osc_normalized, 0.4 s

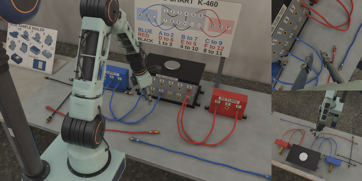R 500 -54 987, 19 -19 -96, -73 -68 -1, 31. Base. Camera -428 -351 1782, 74 29 -61, 37 -93 0

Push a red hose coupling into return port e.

[-0.404, -0.280, -0.123, -0.011, -0.006, -0.518, 0.55, 0.000, 0.000, 0.000]
